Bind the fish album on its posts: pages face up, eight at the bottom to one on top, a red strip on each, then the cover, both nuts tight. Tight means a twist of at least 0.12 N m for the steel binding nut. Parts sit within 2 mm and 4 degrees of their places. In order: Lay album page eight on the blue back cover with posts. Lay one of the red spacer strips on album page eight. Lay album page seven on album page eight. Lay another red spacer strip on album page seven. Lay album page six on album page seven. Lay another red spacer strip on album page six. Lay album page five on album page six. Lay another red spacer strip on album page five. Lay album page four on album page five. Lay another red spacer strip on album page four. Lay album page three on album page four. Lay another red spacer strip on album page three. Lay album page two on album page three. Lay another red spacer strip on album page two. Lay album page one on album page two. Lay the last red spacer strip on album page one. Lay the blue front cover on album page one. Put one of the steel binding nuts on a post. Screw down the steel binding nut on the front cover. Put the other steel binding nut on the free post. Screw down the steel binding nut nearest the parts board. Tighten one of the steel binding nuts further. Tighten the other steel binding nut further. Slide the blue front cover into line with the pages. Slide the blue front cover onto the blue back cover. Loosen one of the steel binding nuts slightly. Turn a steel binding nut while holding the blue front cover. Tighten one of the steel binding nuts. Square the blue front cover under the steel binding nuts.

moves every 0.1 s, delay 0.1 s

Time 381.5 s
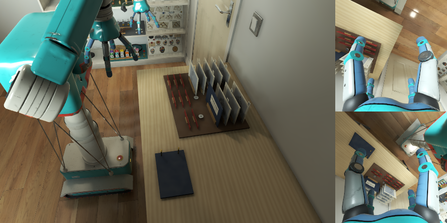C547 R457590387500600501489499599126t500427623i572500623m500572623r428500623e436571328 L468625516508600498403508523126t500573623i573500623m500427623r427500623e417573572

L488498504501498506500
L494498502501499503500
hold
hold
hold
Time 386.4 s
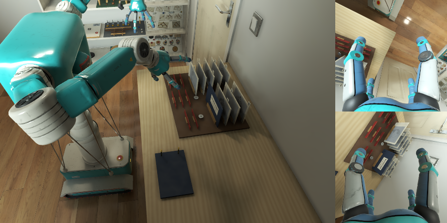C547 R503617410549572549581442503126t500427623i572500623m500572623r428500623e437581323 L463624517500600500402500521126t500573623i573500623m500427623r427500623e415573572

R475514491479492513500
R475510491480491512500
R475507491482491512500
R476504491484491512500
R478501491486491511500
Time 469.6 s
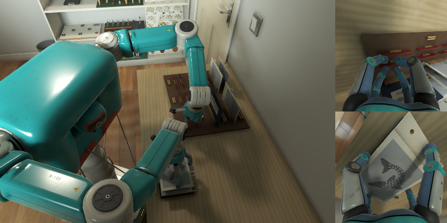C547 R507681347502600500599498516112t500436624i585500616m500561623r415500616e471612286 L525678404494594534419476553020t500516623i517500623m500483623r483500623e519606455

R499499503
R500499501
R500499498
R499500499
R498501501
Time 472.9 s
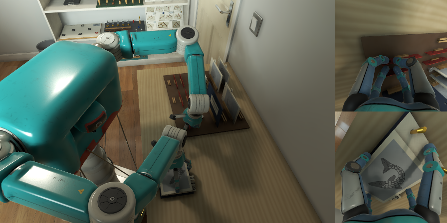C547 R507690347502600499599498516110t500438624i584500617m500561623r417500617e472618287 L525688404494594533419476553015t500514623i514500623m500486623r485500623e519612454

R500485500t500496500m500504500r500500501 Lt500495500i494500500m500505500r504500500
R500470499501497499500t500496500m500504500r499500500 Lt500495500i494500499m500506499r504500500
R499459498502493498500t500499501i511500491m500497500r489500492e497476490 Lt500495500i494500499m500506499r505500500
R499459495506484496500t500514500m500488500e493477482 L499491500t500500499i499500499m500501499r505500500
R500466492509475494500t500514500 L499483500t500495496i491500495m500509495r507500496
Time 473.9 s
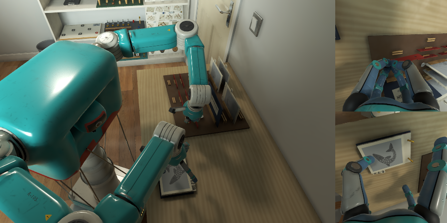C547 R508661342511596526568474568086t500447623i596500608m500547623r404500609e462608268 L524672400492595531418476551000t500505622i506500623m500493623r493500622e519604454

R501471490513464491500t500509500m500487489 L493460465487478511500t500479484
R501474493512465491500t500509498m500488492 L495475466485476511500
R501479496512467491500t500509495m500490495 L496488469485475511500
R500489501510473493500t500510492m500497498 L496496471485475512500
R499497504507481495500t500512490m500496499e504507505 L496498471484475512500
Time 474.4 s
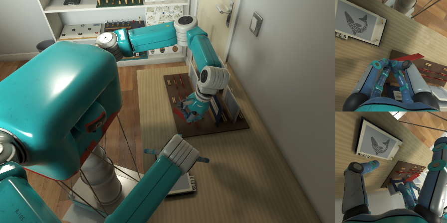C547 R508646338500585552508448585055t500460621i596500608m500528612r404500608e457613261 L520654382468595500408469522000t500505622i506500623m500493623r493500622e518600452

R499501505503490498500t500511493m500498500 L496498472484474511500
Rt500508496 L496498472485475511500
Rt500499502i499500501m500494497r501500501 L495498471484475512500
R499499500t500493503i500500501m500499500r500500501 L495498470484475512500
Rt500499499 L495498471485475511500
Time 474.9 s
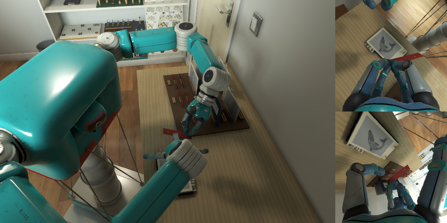C547 R508646339493582557491443581037t500474612i596500608m500524611r404500608e458616262 L518654364459579455414450490000t500505622i506500623m500493623r493500622e518609458

Rm500502501 L495498472485475511500
R499499500t500504498 L495499476486478510500
Rt500503499r499500499 L496499481489483507500e499506503
Rt500503500i502500498r498500498 L497499489494490504500e500499500
Ri502500498 L499498495497496502500
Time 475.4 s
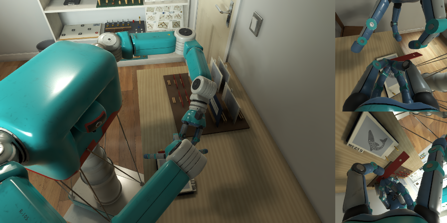C547 R508646339493582557491443582038t500473611i595500610m500524611r405500610e458616262 L516653349473556422434430473000t500505621i506500622m500493623r493500622e517616462

hold
hold
Lt500480486m501533471
L498499500
R499499501500500499500
R500504501500498498500
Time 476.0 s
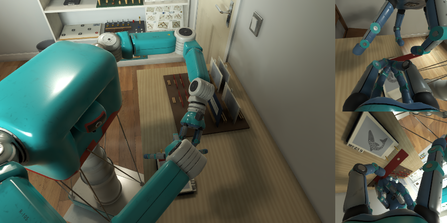C547 R508646339494582557491443582036t500475611i595500610m500524611r405500610e458616262 L516653347474554420436428472000t500505621i506500622m500493623r493500622e517616462

R500509502500496498500
R500513505501496498500
R499514507t500504500m500496500
R498510506t500505500m500495500
R498504505
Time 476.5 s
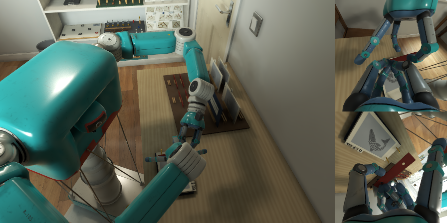C547 R508652341493582557486443581035t500476611i595500610m500524611r405500610e459619263 L516653347474554420436428472000t500505621i506500622m500493623r493500622e517616462

R499501502t500504500m500495500 Li468499471m501533471r529499475
Rt500503500m500495500
Rt500503500m500495500 Lt501481486i468499471m501533470r529499475
Rt500504500m500495500
Rt500504500m500495500
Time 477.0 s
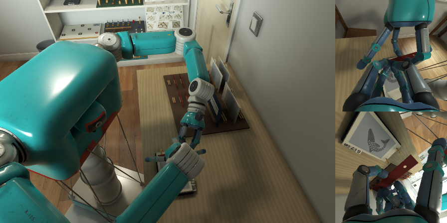C547 R508654342493582557486442581021t500482611i595500610m500516611r405500610e459620264 L516653347474554420436428472000t500505621i506500622m500493623r493500622e517616462

Rt500504500m500497500
Rt500501499i501500499m500497498r499500499
R499499501t500503497i499500500m500493495r501500500 Lt501481486i468499471m501533470r529499475
Rt500505495i496500503m500490492r504500503 Lt501481486i468499470m501533470r529499475
Rt500505496i495500504m500491493r505500504 Lt501481486i468499470m501533470r529499475
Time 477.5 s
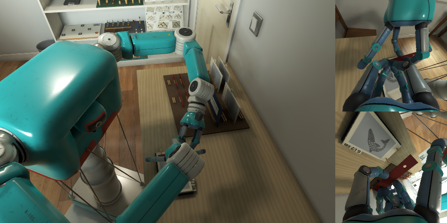C547 R508654342493582557486442581017t500484611i593500612m500515612r407500612e459620264 L516653347474554420436428472000t500505621i506500622m500493623r493500622e517616462

Rt500506496i496500503m500490493r504500503 Li468499471m501533470r529499475
R499499501i497500502m500490494r503500502 Li468499471m501533470r529499475
Lt501481487i468499471m501533470r529498475
Lt501481487i468499471m502533470r529498475
Lt501481487i468498471m502533470r529498475
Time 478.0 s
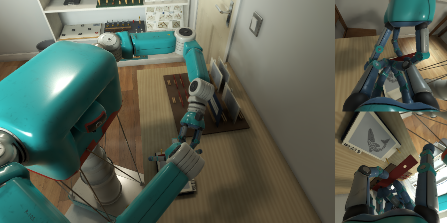C547 R508654342493582557486443581017t500484611i583500619m500515611r417500619e459620264 L516653347474554420436428472000t500505621i506500623m500493623r493500622e517616462

Ri502500499r498500499 Lt501481487i468498471m502533470r529498475
Lt500490494i481499487m501519487r516499489
Lt500500499i499500500m500501500r501500500
Lt500501500i502500500m500499500r498500500
R499499500 Lt500502500i503500500m500498500r497500500
Lt500503500i503500499m500497499r496500500
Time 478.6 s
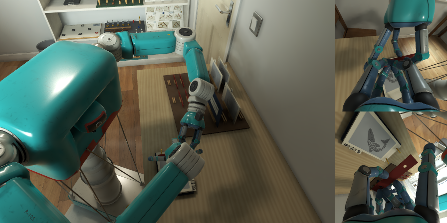C547 R508654342493582557486443581017t500484611i585500618m500514611r415500618e459620264 L516653347474554420436428472003t500507622i508500623m500491624r492500622e517616462

Lt500503500i503500499
Lt500503500m500498499
Lr500500499
L500496504r501500500
L502492510t500501500i502500500m500499500r500500501
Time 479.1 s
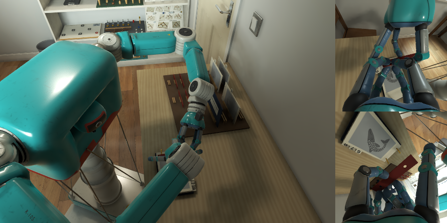C547 R508654342493582557486442581017t500484611i585500618m500514611r415500618e459620264 L516653348474554420436428472009t500510622i511500622m500488623r489500622e517616462

L506488521t500502501i502500501r499500501
L510483536501501499500t500502501r498500501
R499501505497500499500 L514483549502504496500t500502501m500499501
R498506512493500499500 L518489557504508493500
R497514525486500498500 L520495559507512491500t500506500i505500500m500495500r494500500e485489529
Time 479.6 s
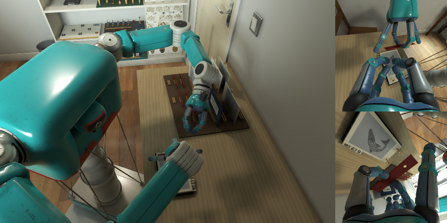C547 R508655343494584555485445582017t500484611i585500618m500514611r415500618e460620264 L522646366474557422432432473013t500513623i513500623m500487623r487500623e513614474

R496523540477500497500 L521498559508514489500m500495500
R495529548473500496500 L522500558508515488500
R495535550471500496500 L522502559509515488500
R496533542475500496500t500506497m500489493 L522501557509515487500
R497528529483500497500 L521500557509514487500
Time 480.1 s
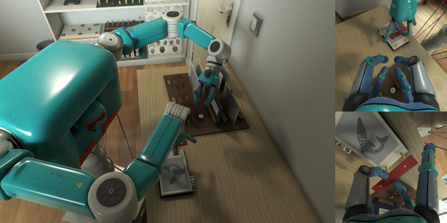C547 R506671365499599512483487598017t500484611i585500618m500514611r415500618e473613291 L534647399469574440414452485023t500518623i518500623m500482623r482500623e505609487

R498519516491500498500 L521501557509514488500
R498509506 L521501557509515488500
R499502501 L521500557509515488500e493490507
Re501498500 L521500557509514487500e492489508
L521501558509514487500
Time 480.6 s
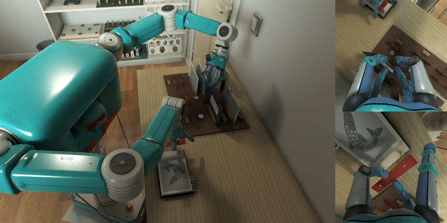C547 R506679371501600501483500599017t500483612i585500618m500513611r415500618e475615307 L546649432475589462403474504023t500518623i518500623m500482623r482500623e500605493

L521501558510515488500
L521501557510515488500
L521501557509514487500
L521501558509514487500
L521501558509515487500
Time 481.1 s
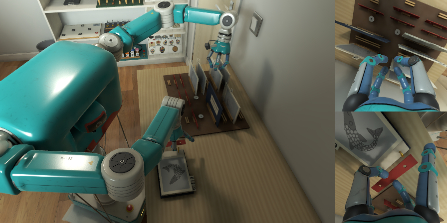C547 R506679371501600501483499599017t500483612i585500618m500513611r415500618e475614307 L559650465489598483404494528023t500518623i518500623m500482623r482500623e496603497

Rt500507495m500491494 L521503558509515487500
L521505558509514487500e495497505
L519508553508513489500
L515511542507511491500
L510511528505507493500
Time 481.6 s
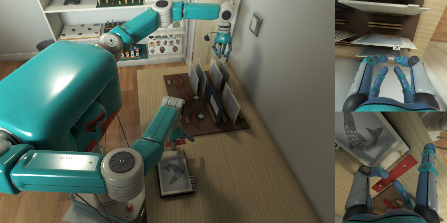C547 R506679371501600501483499599017t500484612i585500618m500514611r415500618e475614307 L570654496508600498415507553023t500518623i518500623m500482623r482500623e493602500

L505505514503504496500
hold
L499498500
hold
hold
hold
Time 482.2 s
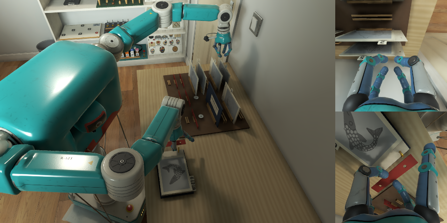C547 R506679371501600501483499599017t500484612i585500618m500514611r415500618e475614307 L573657501513599502419509557023t500518623i518500623m500482623r482500623e493604501

hold
hold
R500497500
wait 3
R498500498499501500500
R497502495
R496504492499501500500
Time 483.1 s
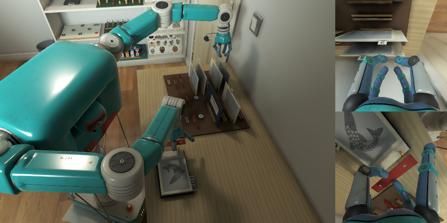C547 R506679371501600500484500599017t500484612i585500618m500514611r415500618e475614307 L573657501513599502419509557023t500518623i518500623m500482623r482500623e493604501

R495504491499501500500
R496502494
R498500497499500500500t500507494m500492495
R500500498
R500500499
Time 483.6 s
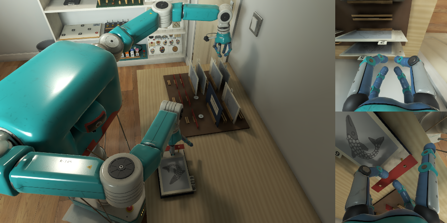C547 R504681367501600499485501599017t500484612i585500618m500514611r415500618e475615304 L573657501513599502419509557023t500518623i518500623m500482623r482500623e493604501

R499500501
R499499503
R499499501t500506497m500490493
R499498498
R498499500
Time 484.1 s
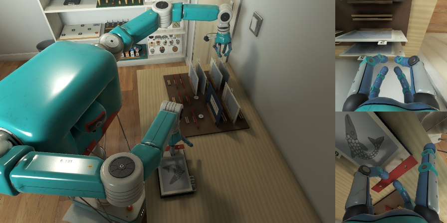C547 R505682367501600498485502599017t500485611i585500618m500515612r415500618e475615304 L573657501513599502419509557023t500518623i518500623m500482623r482500623e493604501

R498499503
R499498501
R499498498
R500499498
R500500501
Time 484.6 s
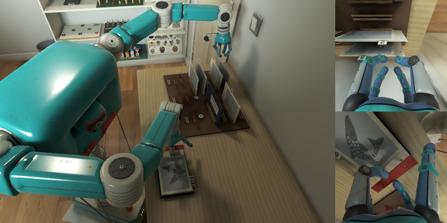C547 R504682367501600498485502599017t500484612i585500618m500514611r415500618e475615303 L573657501513599502419509557023t500518623i518500623m500482623r482500623e493604501

hold
hold
hold
R499501500
R499504500
R500503499
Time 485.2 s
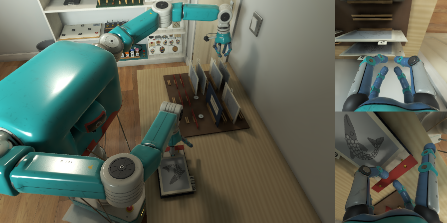C547 R504683367501600498485502599017t500484612i585500618m500514611r415500618e475616304 L573657501513599502419509557023t500518623i518500623m500482623r482500623e493604501

R501501499
R500499501
R499499503
R499499501
R499499498
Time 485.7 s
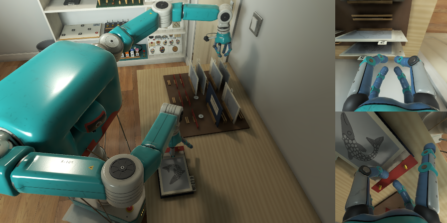C547 R505685367500600498485502599017t500484612i585500618m500514611r415500618e475617304 L573657501513599502419509557023t500518623i518500623m500482623r482500623e493604501

R498499500
R498499502
R499499500
R499498498
R499499499
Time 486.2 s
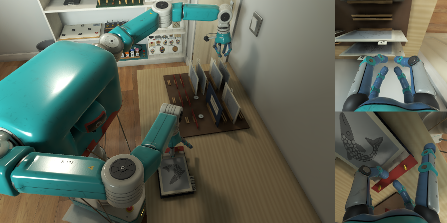C547 R504685367501600498485502599017t500484612i585500618m500514611r415500618e475617304 L573657501513599502419509557023t500518623i518500623m500482623r482500623e493604501

R500500501
hold
hold
hold
R499503500t500511492i501500499m500486491r499500499 L499505501
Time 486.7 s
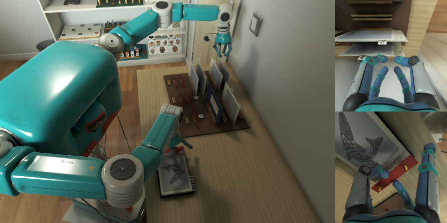C547 R504686367501600498485502599017t500484612i585500618m500514611r415500618e475618304 L573657501513599502419509557023t500518623i518500623m500482623r482500623e493604501

R499508500t500515487m500479483 L499513502500500501500
R499509501t500516486m500477481 L500519502
R499506500t500513490i499500500m500482486r501500500 L500520501t500497500i496500500m500505500r503500500
R499502500t500504497i499500501m500493496r501500501 L499514501t500496500i495500500r504500500
R499498501t500499500m500501500 L499507500t500496500i495500500m500505500r504500500
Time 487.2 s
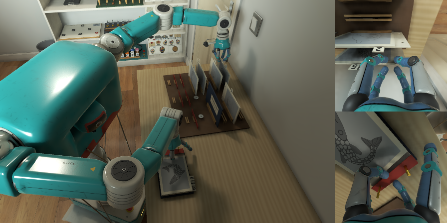C547 R504690367500600498485502599017t500484612i585500617m500514612r415500617e475620304 L573666502511599502419508557020t500517623i517500623m500483623r483500623e494607501

R500492501t500497500m500502500 L499502500t500496501i495500500m500506500r504500501
R500484500t500496500m500504500 Lt500496501i495500500m500506500r504500501
R499470498502503499500t500494500i502500499m500507500r498500499 Lt500495500i494500500m500506500r505500500
R499457496504507498500t500493500i507500495m500509500r493500495e499475484 L499496500t500494499i494500499m500506499r507500499
R500454491510514497500e496476471 L499489500t500499499i499500499m500501499r507500499
